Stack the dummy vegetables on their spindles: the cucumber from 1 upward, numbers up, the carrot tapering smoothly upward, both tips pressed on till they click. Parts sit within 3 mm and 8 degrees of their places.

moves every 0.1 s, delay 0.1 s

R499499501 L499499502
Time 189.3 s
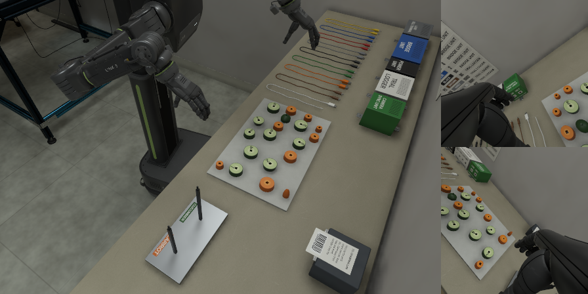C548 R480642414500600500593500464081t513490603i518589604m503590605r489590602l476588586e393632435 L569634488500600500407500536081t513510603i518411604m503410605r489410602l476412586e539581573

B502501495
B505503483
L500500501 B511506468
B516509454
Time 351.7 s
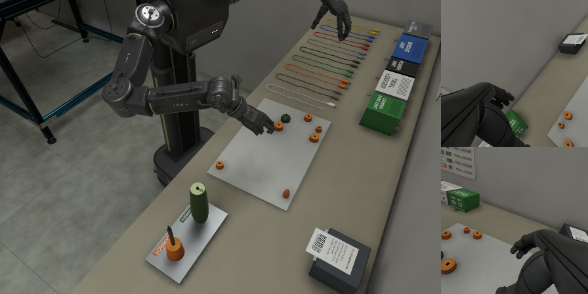C548 R534668425522589541587501451053t512507604i520572605m505573606r492534555l482533550e430643428 L583614471500600500429500570081t513510603i518411604m503410605r489410602l476412586e574575563

R541523559500477499500
R540525558500479499500
R539528556500480499500
R532535547500482499500
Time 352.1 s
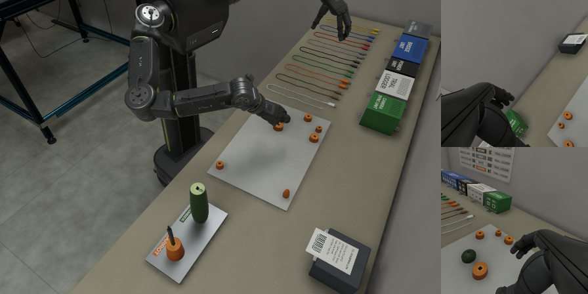C548 R547676443511589545597500475053t512507604i520572605m505573606r492534555l482533550e445648429 L583614471500600500429500570081t513510603i518411604m503410605r489410602l476412586e574575563

R524541536500485500500
R514540523500490500500
R507534512
R502522506
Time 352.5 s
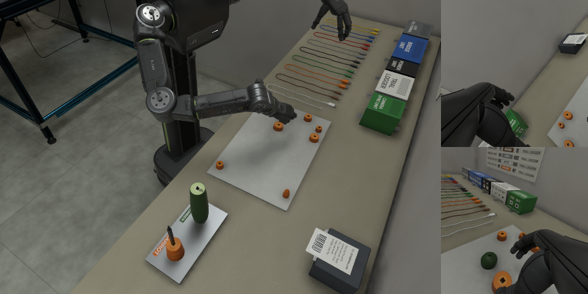C548 R556688456503588547600501493053t512507604i520572605m505573606r492534555l482533550e456655434 L583614471500600500429500570081t513510603i518411604m503410605r489410602l476412586e574575563

R500511502
hold
hold
hold
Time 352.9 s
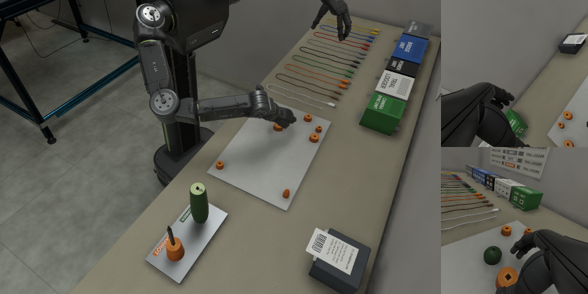C548 R556693457502588547600500495053t512507604i520572605m505573606r492534555l482533550e457658436 L583614471500600500429500570081t513510603i518411604m503410605r489410602l476412586e574575563

hold
hold
hold
R498500500
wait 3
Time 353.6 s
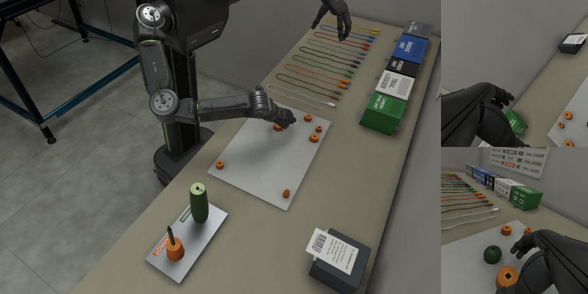C548 R556694457502588547600500494053t512507604i520572605m505573606r492534555l482533550e457658435 L583614471500600500429500570081t513510603i518411604m503410605r489410602l476412586e574575563

R499508500t500503500i500497500m500497500
R499516500t500506500i500494500m500495500
R499519501m500495500
R499516501t500505500i500495500m500495500
Rt500504500i500495500m500495500
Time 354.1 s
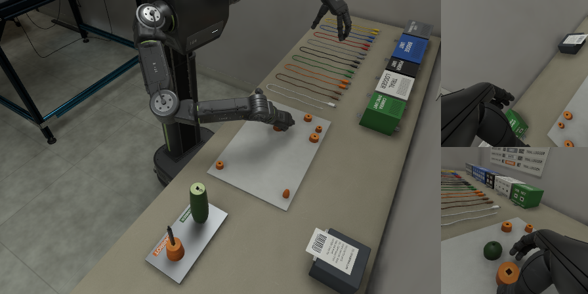C548 R556698457502588547600500495044t512511604i520567605m505568606r492534555l482533550e457659436 L583614471500600500429500570081t513510603i518411604m503410605r489410602l476412586e574575563

Rt500504500i500495500m500494500
Rt500504500i500495500m500494500
Rt500504500i500495500m500494500
Rt500499500i500495500m500499499
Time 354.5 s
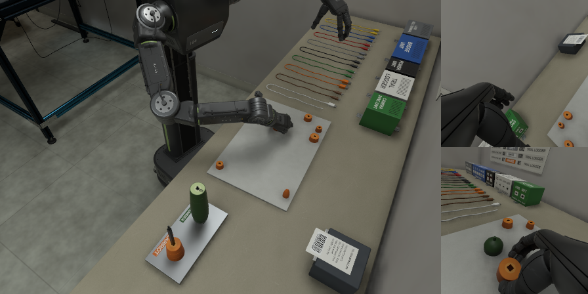C548 R556700457502588547600500494034t512515604i520562605m505562606r492534555l482533550e457660437 L583614471500600500429500570081t513510603i518411604m503410605r489410602l476412586e574575563

Rt500502500i499499500m500498499
Rt501508499i499498500m500496499r500500499l500500499
Rt501514498i499496499m500494499r500500497l500500498
Rt501515497i499495498m500494498l501500498
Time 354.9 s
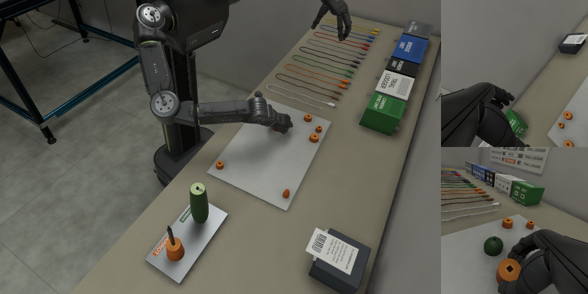C548 R556700457502588547600500494033t512515605i520560606m505560605r492534555l482533549e457660437 L583614471500600500429500570081t513510603i518411604m503410605r489410602l476412586e574575563

Rt501515497i499493498m500492498l501501498
Rr500500498l501501498
Rr500500498
R499494501t500514497r500500498l500500498
